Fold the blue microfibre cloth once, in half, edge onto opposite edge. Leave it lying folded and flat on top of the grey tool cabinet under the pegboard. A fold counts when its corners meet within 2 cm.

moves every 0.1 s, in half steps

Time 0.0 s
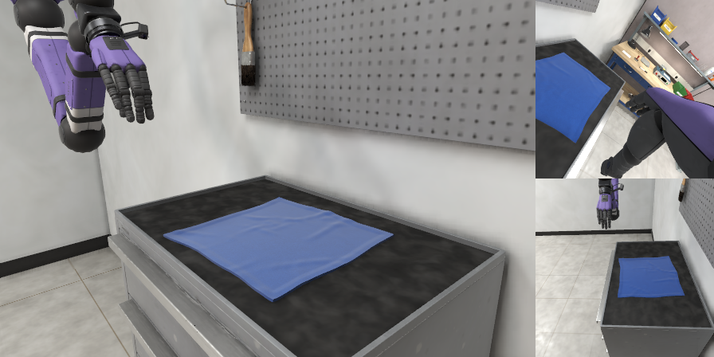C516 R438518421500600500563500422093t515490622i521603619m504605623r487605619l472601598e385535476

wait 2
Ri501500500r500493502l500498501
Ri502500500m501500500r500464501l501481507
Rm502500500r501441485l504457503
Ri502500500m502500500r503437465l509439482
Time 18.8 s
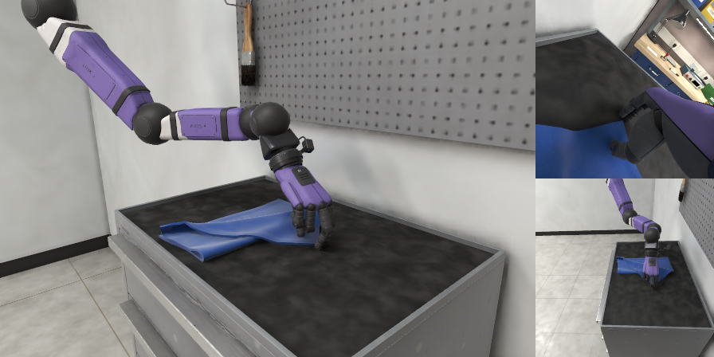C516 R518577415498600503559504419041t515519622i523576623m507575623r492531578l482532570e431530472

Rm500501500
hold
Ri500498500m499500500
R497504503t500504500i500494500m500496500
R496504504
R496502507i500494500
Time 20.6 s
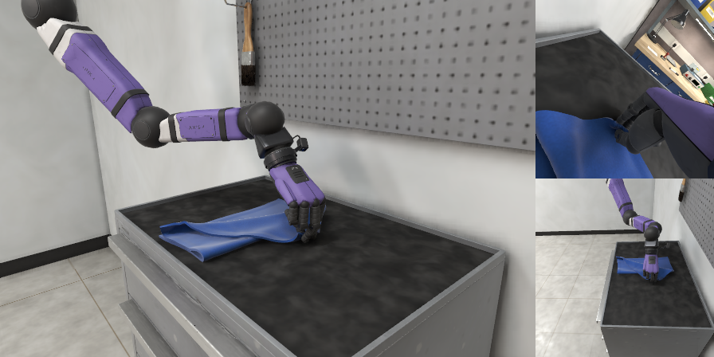C516 R515577419498600503559504419004t515537622i524557622m507555624r492531578l482532570e429532474

Rt500505500i500496499m500494499
Rm500493499
Rt500501500i500496499m500497499
R497502503i500495498
R496496504t500501499
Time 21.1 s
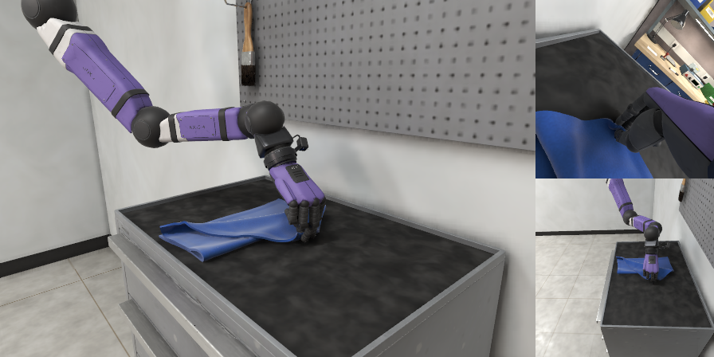C516 R515576419498600503559504419003t515536623i524555621m507554625r492531578l482532570e429532474

R494486506i499495498m499497498
R496474507i499496499
R497470508i499506502
R496472507i499505502
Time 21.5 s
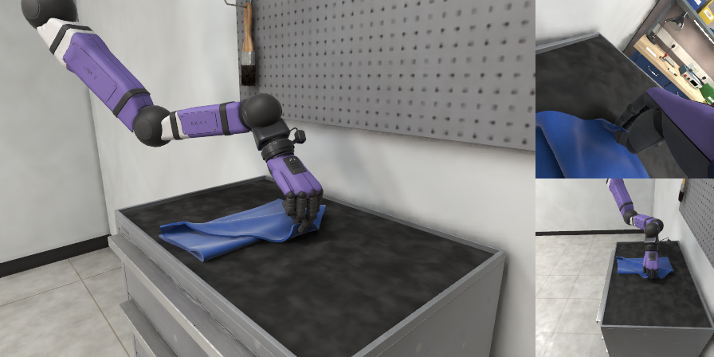C516 R514573420498600503559504419003t515535623i524553620m507553624r492531578l482532570e430532475

R494482506i499497499
Ri500496499
hold
R500500500i500496499
Ri500495498
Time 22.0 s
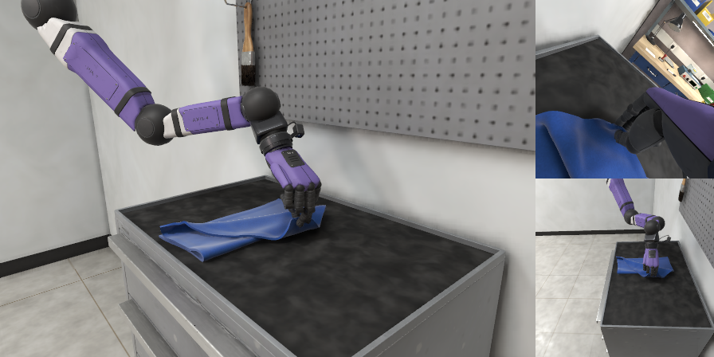C516 R513570421498600503559504419003t515535623i524554621m506553624r492531578l482532570e431531476

R497496503496498499500t500504499i500497499
R493488504490494493500t501509497i499498499m500495498r500500499
R487482507485490487500t501514496i498496499m499492497r500499496l501499497
R484476510479488484500t502516494i497494498m499491496l502499496
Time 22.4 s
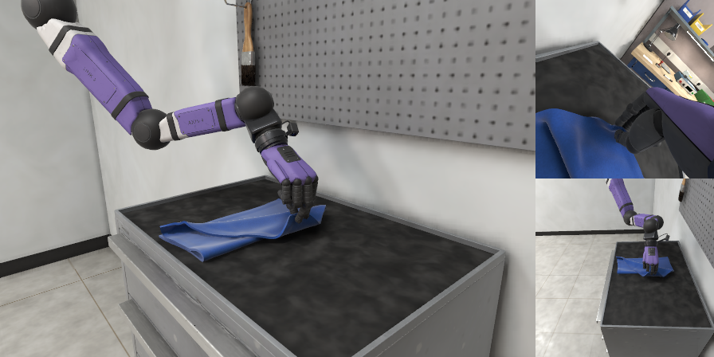C516 R512567421503600497562496422002t515536623i525553621m507553624r492531577l482532570e426535478

R483472514478488483500r500499496
R481472515478488480500t502515494r500499496l502500496
R483474517476486478500r500499496l501499496
R484476521476486478500r500499496
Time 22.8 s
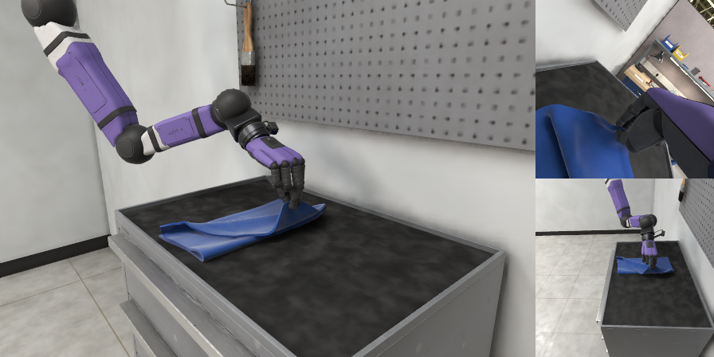C516 R509561424518597481567474431001t515537622i523553621m507553624r492530573l483531564e413545482

R488472528481486480500r500499496l501499496
R489470535483484480500r500499496l501500496
R491468551489478486500r500499496
R490470571496472493500r500499496
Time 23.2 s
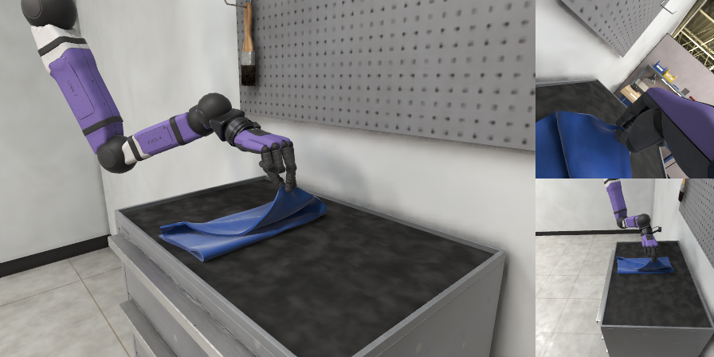C516 R507555431533591473571458443000t515537622i524553621m507553624r492529568l484530559e400551486

R491478580500468497500r500500496l500501498
R489498583500468500500
R484520582503476503500r500500497
R487540579504488507500r500500497
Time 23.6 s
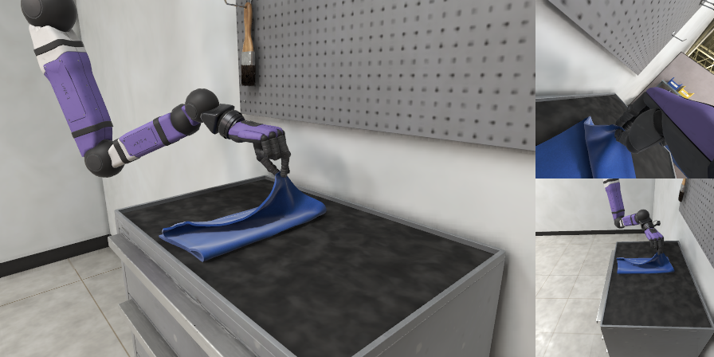C516 R504554449538591481581458459000t515537622i524553621m507553624r492528565l483531557e390554489

R492546566505496509500
R493546551505500509500
R495530530504500507500
R498514513
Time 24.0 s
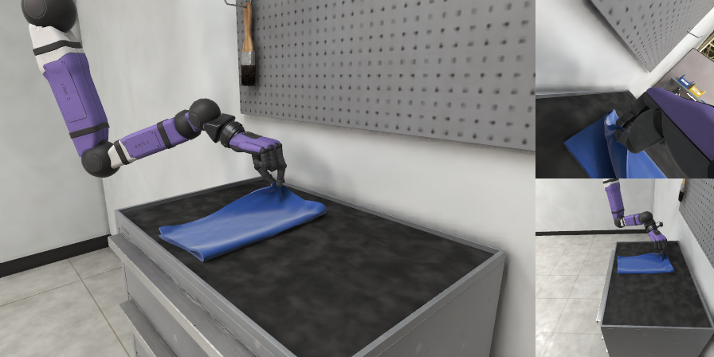C516 R502563460533593484584463459000t515537622i524553621m507553624r492528564l483531557e388555492

hold
hold
hold
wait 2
R500508511
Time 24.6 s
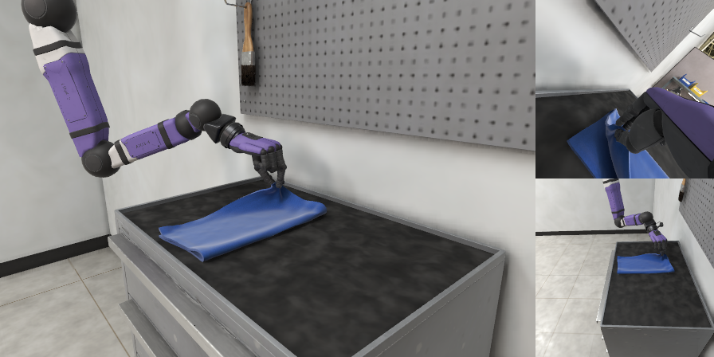C516 R502563460532593484584464459000t515537622i524553621m507552624r492528564l483531557e388555492

R498518524
R495526530
R495528527
R498528521
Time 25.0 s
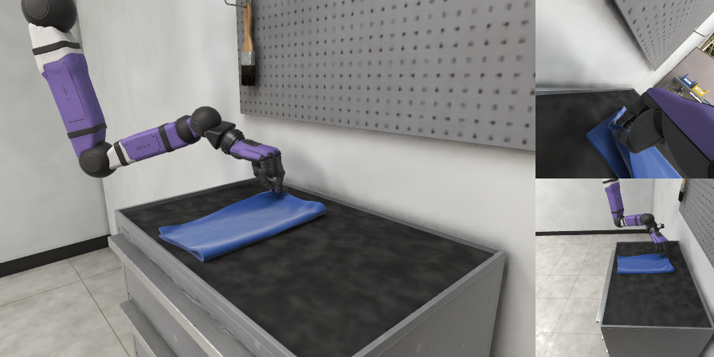C516 R502568466532593484584464459000t515537622i524553621m507552624r492528564l483531557e385555493

R501526513
R501520504
R501516501
hold
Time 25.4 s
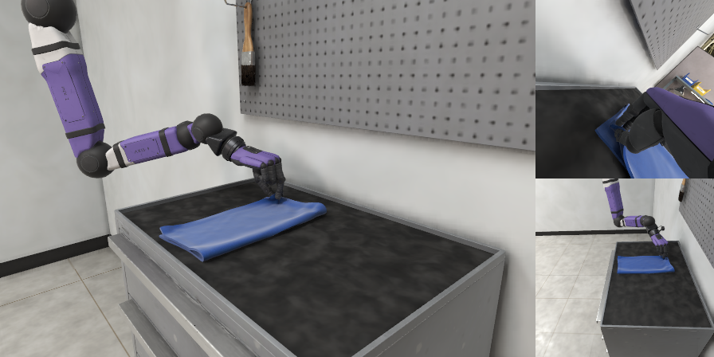C516 R502573467532593484584464459000t515537622i524553621m507552624r492528564l483531557e384555494

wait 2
Rt501514495i499494498m499492496
Rt501506497i500501500m500500498r499500502l501500503
Rt500492499i501514502m500514499r499502509l500500505
Rt500483500i500519502m500517499l499501512
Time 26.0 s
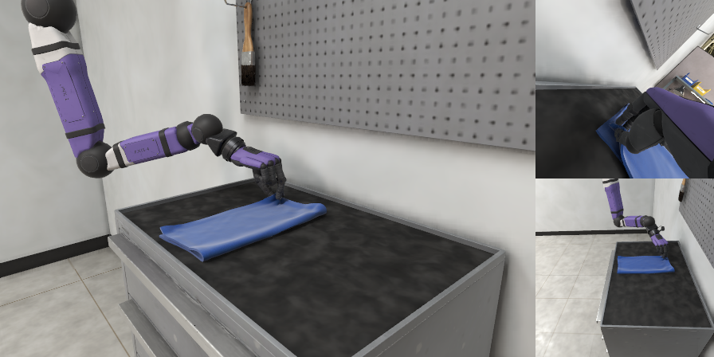C516 R502573467532593484584464459002t516537622i524554621m507554624r492528565l483531558e383555494

Rt499480500i500520501m500522499l500501508
Rt499487501m500514500r500501503l500500504
Rt500495500i499505500m500507500r500501503l500501502
Rr500501503l500501502
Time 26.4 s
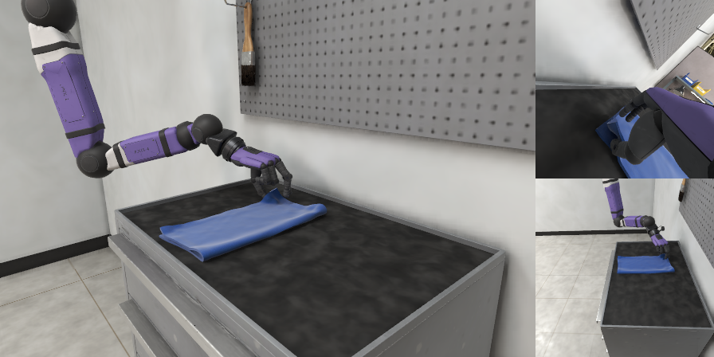C516 R502573467532593484584464459042t515519622i524576623m507576623r492531575l482532566e383555494

hold
Rr500500502l500501502
Rl500500503
R500496500l500500503
R500494500
R500490500
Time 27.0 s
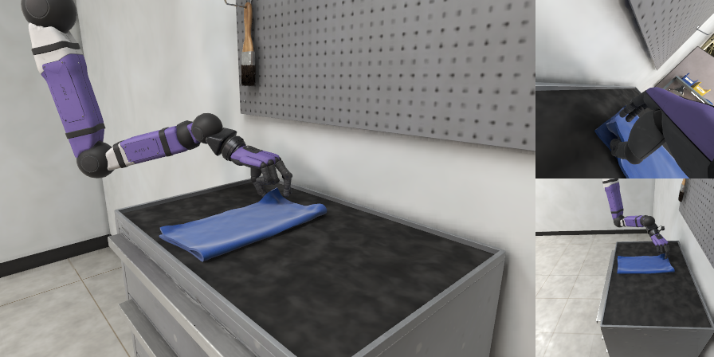C516 R502572467532593484584464459041t515519622i523576623m507576623r492531578l482532570e384555494

R500484500
R500476500
R500468500
R496458499
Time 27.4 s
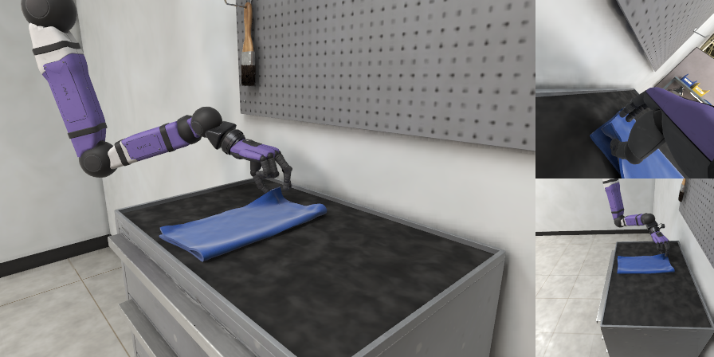C516 R502567467533593484584464459041t515519622i523576623m507576623r492531578l482532570e386555494

R490450498
R477442497
R465438495
R452442491
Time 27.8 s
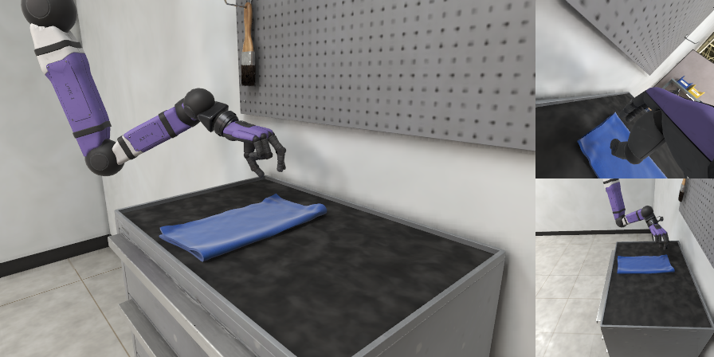C516 R497555467533593484584464459041t515519622i523576623m507576623r492531578l482532570e389554495

R448452489
R452468491
R466482494
R483492494
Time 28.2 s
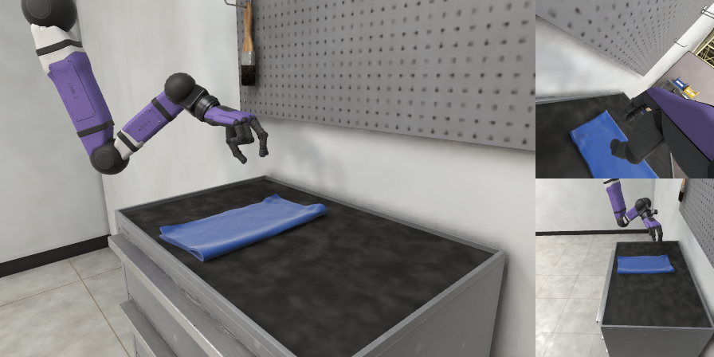C516 R488547465533593485584464459041t515519622i523576623m507576623r492531578l482532570e392554495

hold
hold
hold
hold
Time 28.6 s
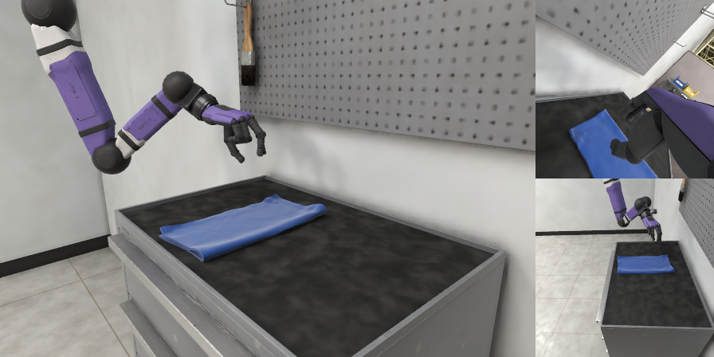C516 R487547464532593484584464459041t515519622i523576623m507576623r492531578l482532570e393553495

hold
hold
hold
hold
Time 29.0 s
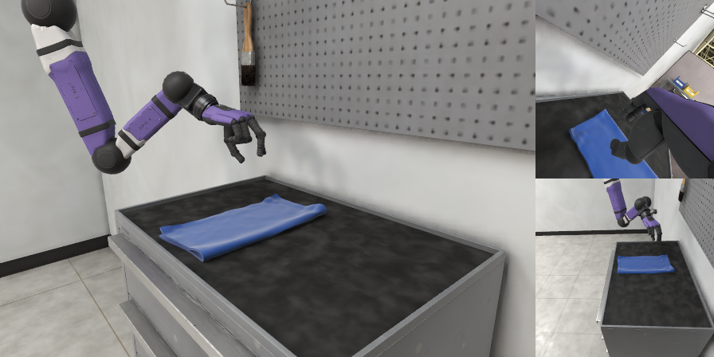C516 R487547464532593484584464459041t515519622i523576623m507576623r492531578l482532570e393553495

hold
hold
hold
hold
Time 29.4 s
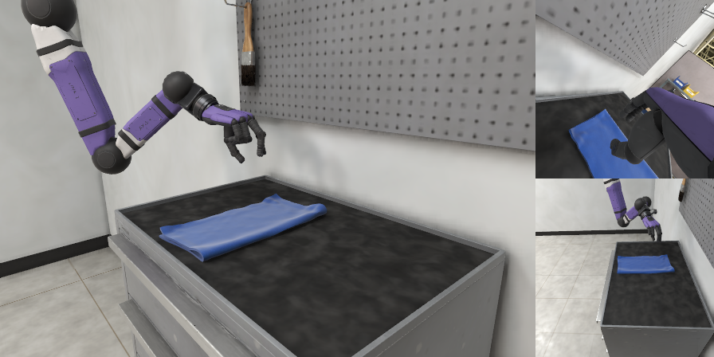C516 R487547464532593484584464459041t515519622i523576623m507576623r492531578l482532570e393553495

done
